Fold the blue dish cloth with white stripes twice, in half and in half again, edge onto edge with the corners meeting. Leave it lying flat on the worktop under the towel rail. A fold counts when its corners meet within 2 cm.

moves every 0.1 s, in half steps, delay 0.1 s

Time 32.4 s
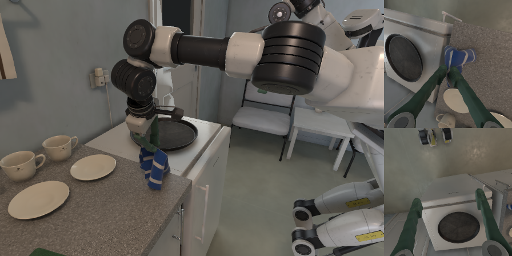C526 R573560465500600500461500408124e616480524 L474591396506591541468540414007e542514348

L502500499
hold
L500500500
hold
hold
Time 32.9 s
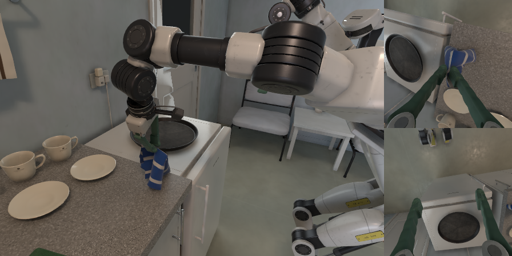C526 R573560465500600500461500408124e616480524 L474591396506591540468540414007e542514348

hold
L500498500
L497484499498498507500
L494466496494498513500
L485448489490496519500
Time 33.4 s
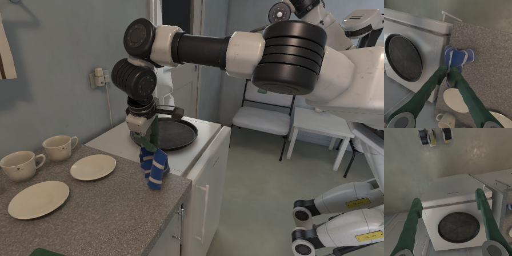C526 R573560465500600500461500408124e616480524 L474588396503592540468538413007e544512345

L474442484488494524500
L461448479487494527500
L450456472485494527500
L442468467487496527500
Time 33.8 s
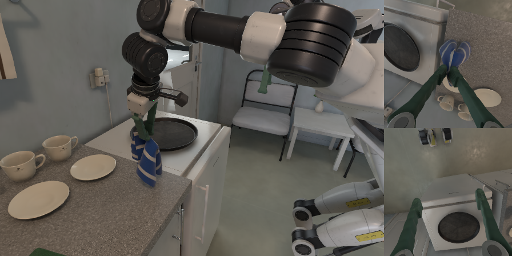C526 R573560465500600500461500408124e616480524 L467577392484594531465524409007e548506342

L438476464487496527500
L437484460488494529500e501508487
L438488464488494529500e500516483
L450496470489496521500e497520488
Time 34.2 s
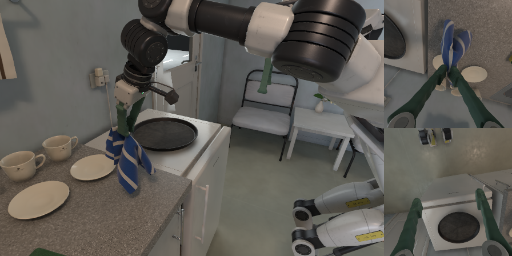C526 R573560465500600500461500408124e616480524 L454572384464591521465508406007e549507340

L464498480493496516500e496518491
L480500488496498510500
hold
hold
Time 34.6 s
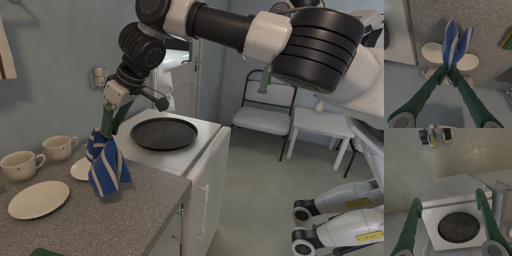C526 R573560465500600500461500408124e616480524 L447571380455588516467500406007e548510339

hold
hold
hold
hold
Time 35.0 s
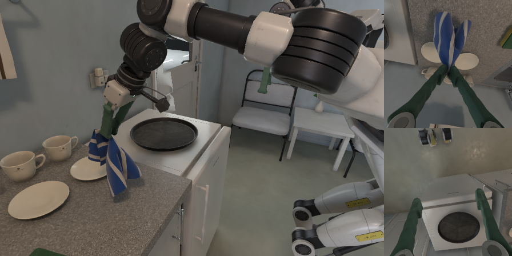C526 R573560465500600500461500408124e616480524 L447571380455588516467500406007e548510338

hold
hold
hold
hold
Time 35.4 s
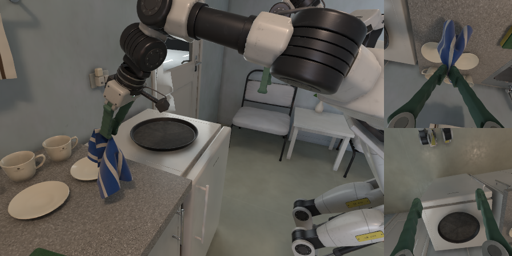C526 R573560465500600500461500408124e616480524 L447571380455588516467500406007e548510338

hold
hold
hold
hold
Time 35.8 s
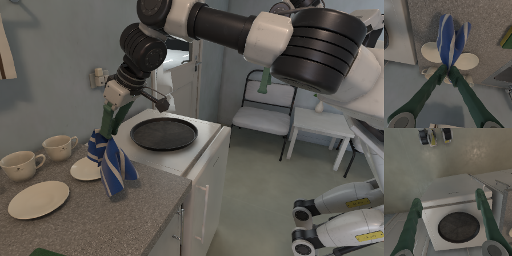C526 R573560465500600500461500408124e616480524 L447571380455588516467500406007e548510338

hold
hold
hold
hold
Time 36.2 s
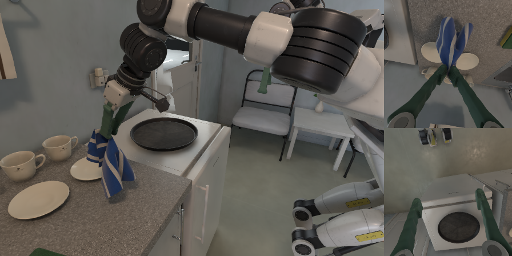C526 R573560465500600500461500408124e616480524 L447571380455588516467500406007e548510338

hold
hold
hold
hold
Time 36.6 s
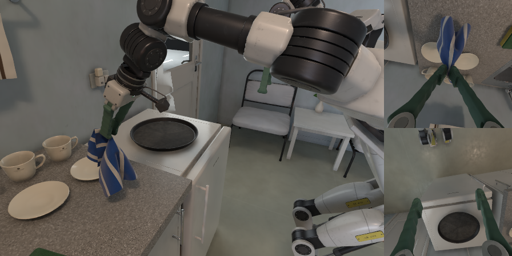C526 R573560465500600500461500408124e616480524 L447571380455588516467500406007e548510338

hold
hold
hold
hold
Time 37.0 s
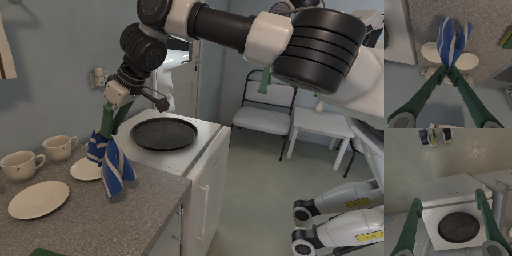C526 R573560465500600500461500408124e616480524 L447571380455588516467500406007e548510338

hold
hold
hold
hold
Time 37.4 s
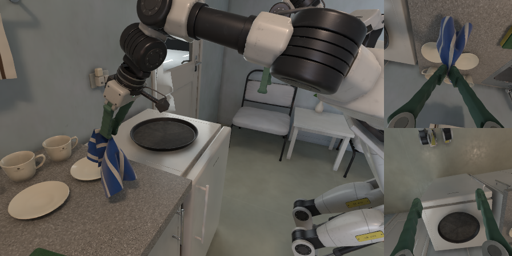C526 R573560465500600500461500408124e616480524 L447571380455588516467500406007e548510338

hold
hold
hold
hold
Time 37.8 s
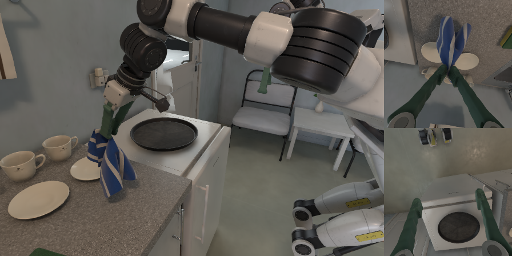C526 R573560465500600500461500408124e616480524 L447571380455588516467500406007e548510338

hold
hold
hold
hold
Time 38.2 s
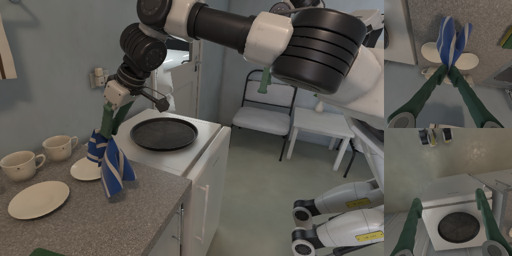C526 R573560465500600500461500408124e616480524 L447571380455588516467500406007e548510338

hold
hold
hold
hold
hold
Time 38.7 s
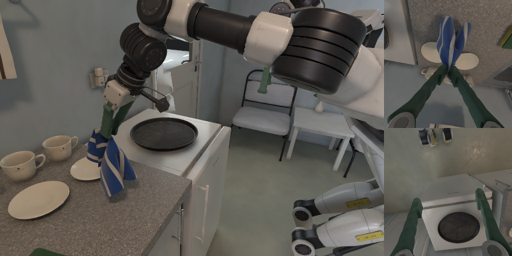C526 R573560465500600500461500408124e616480524 L447571380455588516467500406007e548510338

hold
hold
L483500507504500511500
L468500513510500524500e509536453
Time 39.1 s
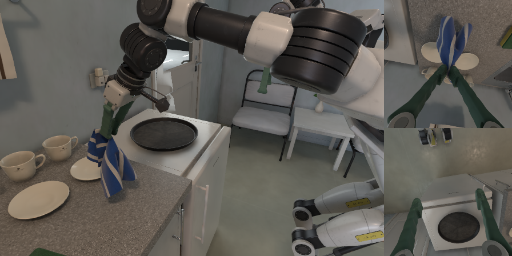C526 R573560465500600500461500408124e616480524 L446571381452586517467500406007e549511337

L466502511511500532500e514552438
L466504511511500534500
L476508510513500533500
L490512506513500532500
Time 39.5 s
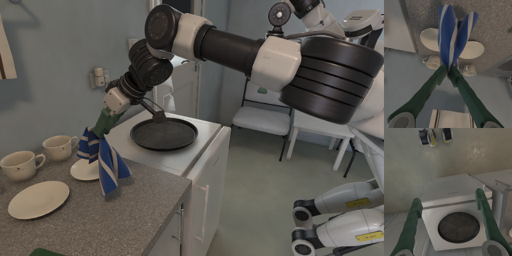C526 R573560465500600500461500408124e616480524 L439572383435573522467499406007e552521325

L512522497508500520500
L530530488504500511500
L544536480
L553538477
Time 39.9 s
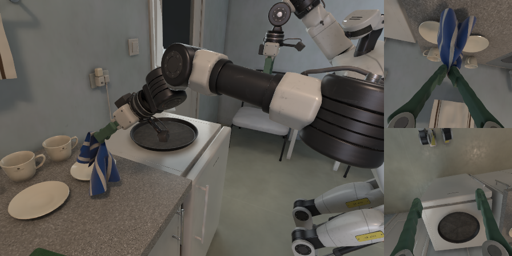C526 R573560465500600500461500408124e616480524 L443578382426562525468499405007e559529313

L555534476
L558534477
L556534478
L553534477
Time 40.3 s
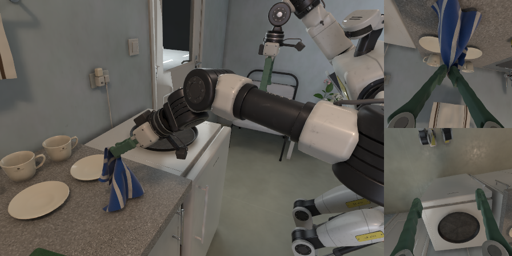C526 R573560465500600500461500408124e616480524 L455585377426562525468499405007e568536304

L549534478
L544534480
L535530486
L526524490
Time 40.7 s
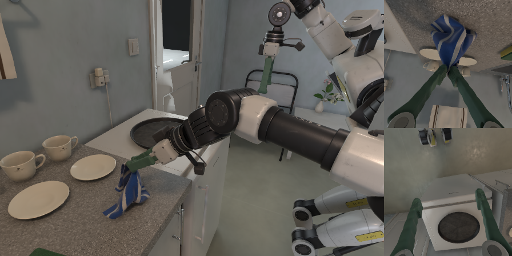C526 R573560465500600500461500408124e616480524 L466593372426562525468499405007e576541297

L515512494
hold
hold
hold
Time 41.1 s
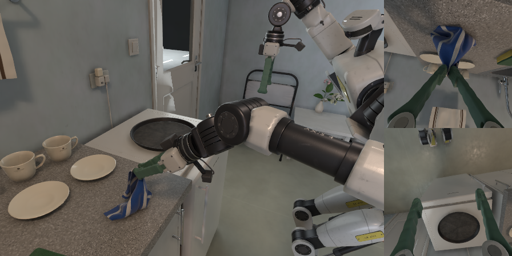C526 R573560465500600500461500408124e616480524 L469595371426562525467500405007e577542296

hold
L499516503
L500532504
L498544507
L497548508
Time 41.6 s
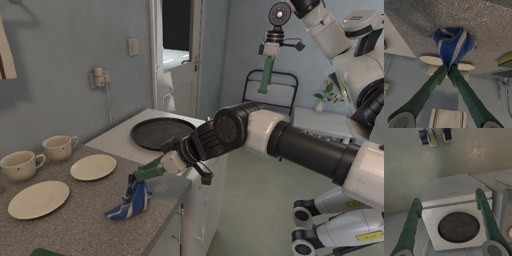C526 R573560465500600500461500408124e616480524 L468599372426562525467500405007e576543297

L497550508e488498507
L494546507
L493534505
L497526503500500500509
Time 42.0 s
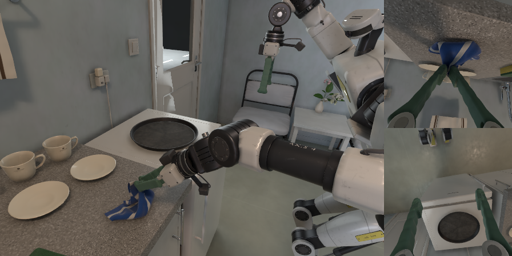C526 R573560465500600500461500408124e616480524 L467610373426562525467499405007e574543298

L501512502
hold
hold
L500500500502500499516
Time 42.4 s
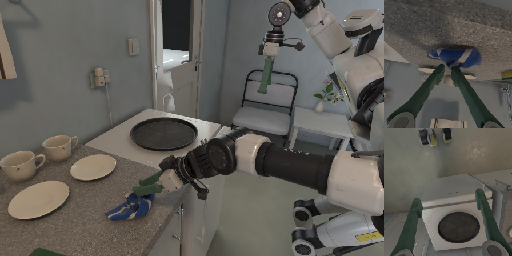C526 R573560465500600500461500408124e616480524 L467612374426562525467500405016e573543299

L504496499
L509488496500500500522
L519470495
L525458492499502496531
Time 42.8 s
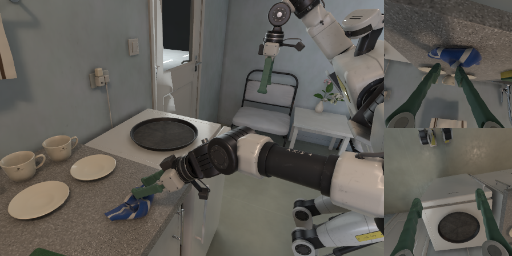C526 R573560465500600500461500408124e616480524 L469610373426562526467500405045e576544297

L521460494493502483500
L513468495488500470500
L504470499487498462500
L500468500486498458500e429432565
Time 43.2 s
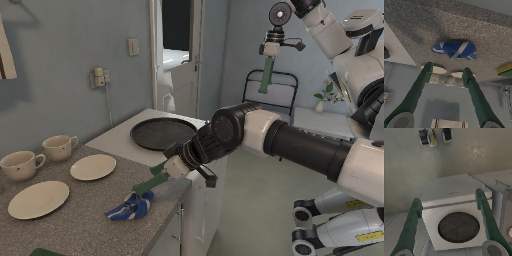C526 R573560465500600500461500408124e616480524 L473602372436574523466500406070e571538301

L494468502483500457500
L487470505483500457500
L483482511486498458500e423428610
L479490513485498463500e433426619
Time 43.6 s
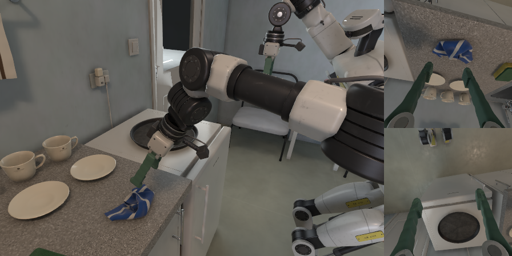C526 R573560465500600500461500408124e616480524 L471596372462591514466501406070e555522320

L478492511487500468500e442440620
L481492507490500474500e454458611
L487496505491500482500
hold
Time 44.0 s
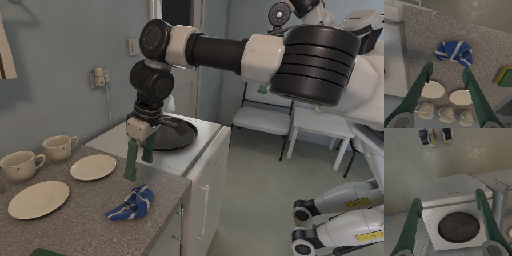C526 R573560465500600500461500408124e616480524 L467594374484599506467501406070e545513343

hold
hold
L492514512500510500460
L482532526500524500460
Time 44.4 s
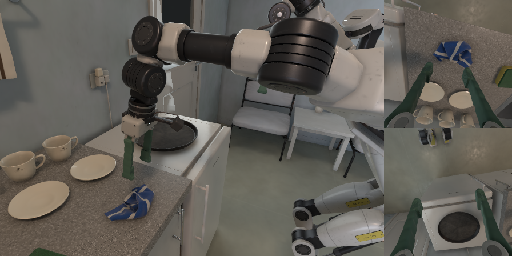C526 R573560465500600500461500408124e616480524 L466594375486599505466500406070e544513346

L475552534501534502460
L472566537503542503460
L476576533503548503466
L484576524504546505500
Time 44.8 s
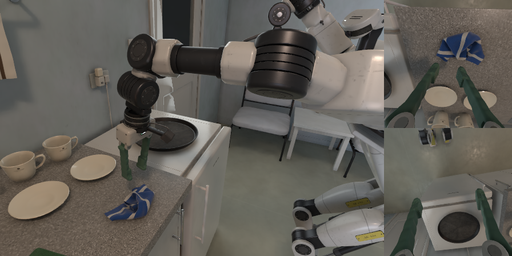C526 R573560465500600500461500408124e616480524 L461607382487599510441501419027e539520352

L491564514504538505500
L496548506502526506500e496536491
L499534503501514504500e498528490
L499526498e498514490
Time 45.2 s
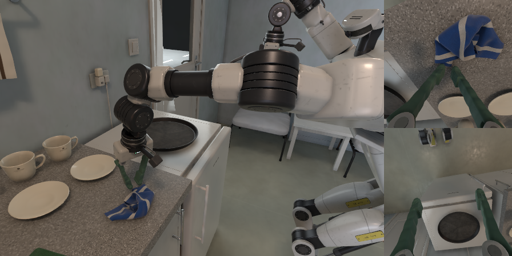C526 R573560465500600500461500408124e616480524 L459620385488598515422500437015e537528352

L500516500
L502512499
L500506500
hold
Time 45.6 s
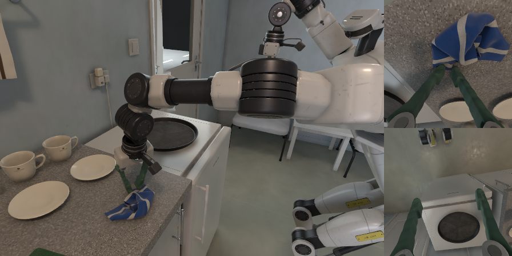C526 R573560465500600500461500408124e616480524 L459623385488598515422500438014e537529351

hold
L502506499500500500497
L503506501500500500494
L503508503
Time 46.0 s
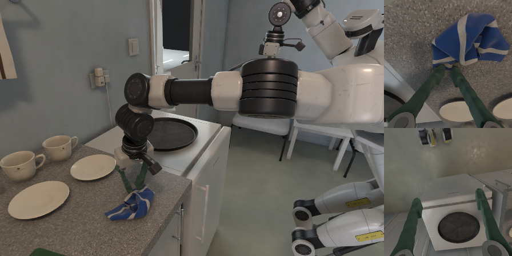C526 R573560465500600500461500408124e616480524 L459623386488598515422500438007e538529351

L503506501500498500497
L503506501
L503506501500500500500
L505506502
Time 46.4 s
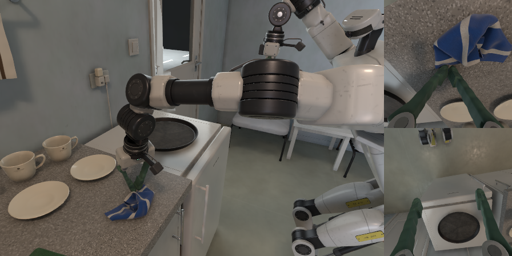C526 R573560465500600500461500408124e616480524 L460623386487598515422500438001e538529350

hold
L503506501
L503506501
hold
hold
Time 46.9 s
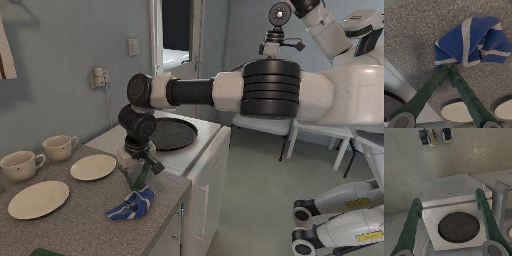C526 R573560465500600500461500408124e616480524 L461623386487598515422500438001e538528350

L504492500
L508478499
L515470500
L522472500
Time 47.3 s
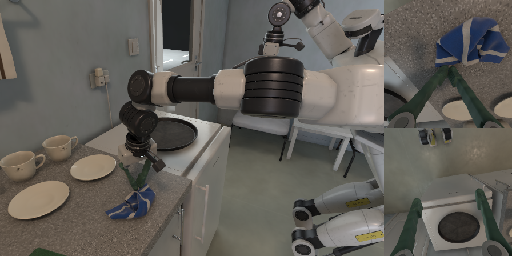C526 R573560465500600500461500408124e616480524 L463618387487598515422500438001e539526347

L516482498
hold
hold
hold
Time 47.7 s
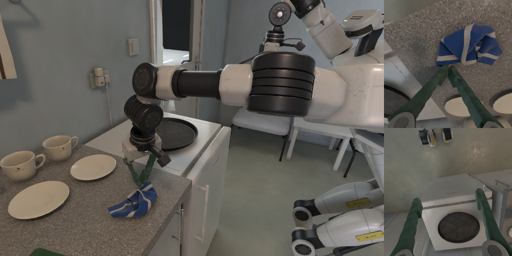C526 R573560465500600500461500408124e616480524 L465617386487598515422500438001e540525345

hold
hold
hold
hold
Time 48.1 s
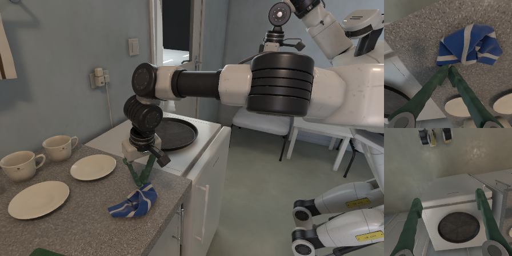C526 R573560465500600500461500408124e616480524 L465617386488598515422500438001e540525345

hold
hold
L501500502
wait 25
L499486498
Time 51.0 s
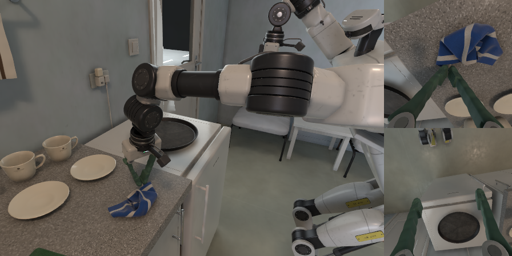C526 R573560465500600500461500408124e616480524 L465617386488598515422500438001e540525345

L500470496
L500454496501494502500
L502444495504486505500
L502438495511470513500
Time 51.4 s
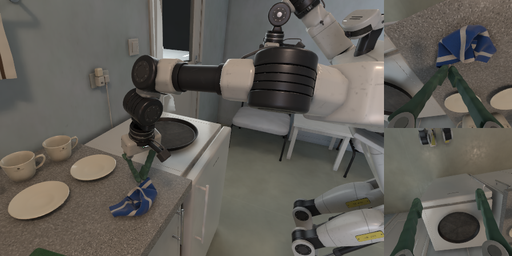C526 R573560465500600500461500408124e616480524 L465609386486598516424499435001e542521342

L500438496520454518500
L502438495524448518500
L502438495529448519500
L504438499533448517500
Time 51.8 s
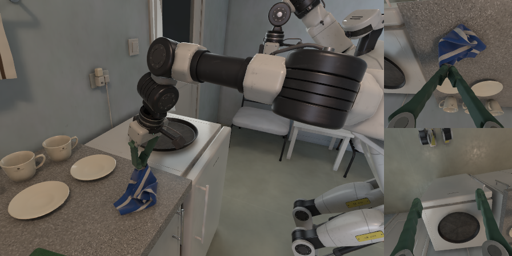C526 R573560465500600500461500408124e616480524 L465596385467592522450503413001e552522324

L506438498534450516500
L507438497536454516500
L509438496541456516500
L511438496545456515500
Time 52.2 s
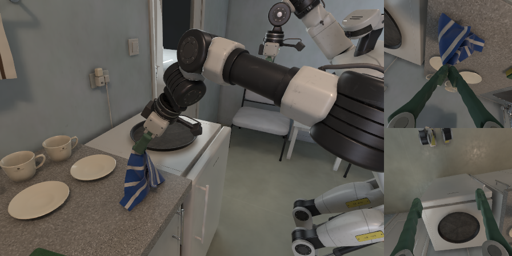C526 R573560465500600500461500408124e616480524 L467582384446579529484524404001e562528310

L514440497546458514500e544540453
L516440498548462513500
L520442496550466512500
L523442497552468512500
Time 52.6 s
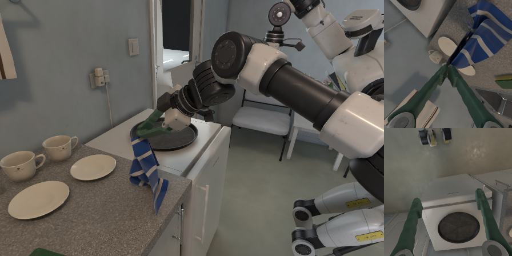C526 R573560465500600500461500408124e616480524 L471566383426558535510560421000e573536300

L525444499554470511500
L530446499556474510500
L536448499558478511500
L543454500558480511500
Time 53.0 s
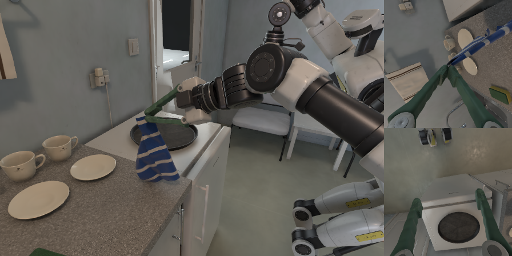C526 R573560465500600500461500408124e616480524 L476556383416539537518585451000e584543292

L545460499558484510500
L539472500549490509500
L530486501533494506500
L516494502517498504500
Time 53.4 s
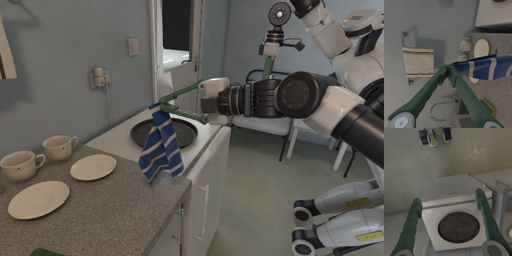C526 R573560465500600500461500408124e616480524 L486548382409517538515599492000e595548287

L503500503507500502500
hold
L499500498
hold
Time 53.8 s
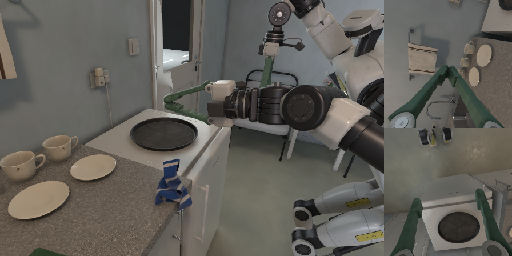C526 R573560465500600500461500408124e616480524 L486548383409515539514599495000e596549287

hold
hold
hold
hold
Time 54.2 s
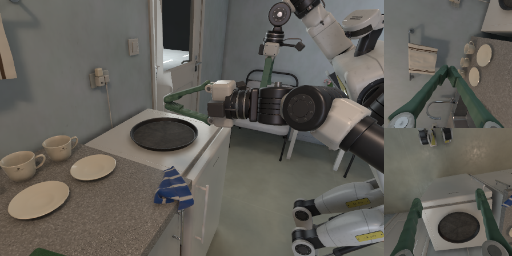C526 R573560465500600500461500408124e616480524 L486548382409515539514599495000e596549287

hold
R500502500 L500502500
R500512500e498510501 L500512500e504496499
R498526501e494526502 L500528500e506498498
R498540501e493538505 L498542501e506506498
R500548500e490544506 L498548501500500500500e506510500
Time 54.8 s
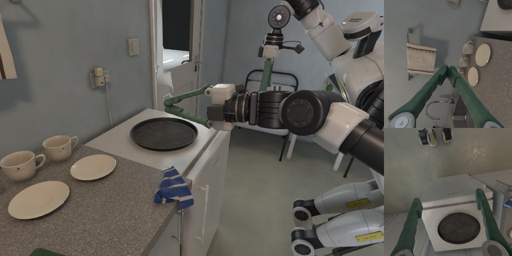C526 R573565465500600500461500408124e615485525 L486554382409516539515599495000e597549287

R500550500499500498500e488546507 L501550502e506512500
R500544500e491542506 L501544502e504516500
R500542500e493540505 L500540500e504518500
R500540500e493540505 L499540498e504518500
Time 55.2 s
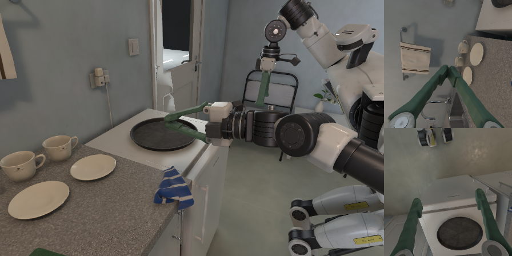C526 R573575465501600500461500408124e612495526 L486563383409516539515599494000e598553287

R500540500e493540505 L500540500e504516500
R500542500e493540505 L500542500e505514502
R500540500501500502500e493540505 L500540500e505510502
R500532500e495536504 L502530499e506506504
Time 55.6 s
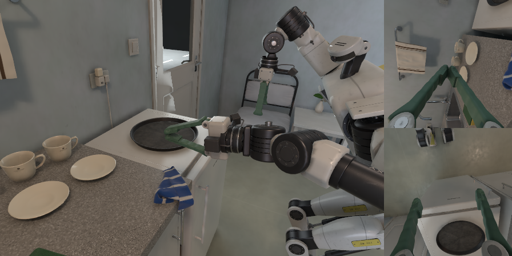C526 R573584465501600500461500408124e611504527 L486572382409516539515599494000e599556287

R502518499e499526503 L502516499e509496505
Re501510502 L502502499e506486504
hold
hold
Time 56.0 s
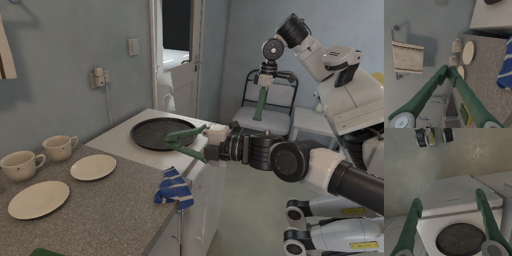C526 R573587465500600500461500408124e611507527 L486575382409515539514599495000e601554288

hold
hold
R483500494493518503460e503500512 L503502497493504503540
R464500484483538507460e504500522 L509504490483508505500
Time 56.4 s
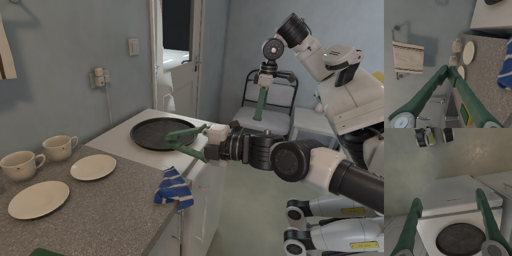C526 R573587464500600499459499409124e611507528 L487575382409516539514599494000e601554288

R448502478475556508460e494516535 L513506484474510506500
R435502472468570506460e479538545 L516508481469512508500
R428504470464576501460 L515508479467514509500
R430506470461576498460 L515510479467516509500
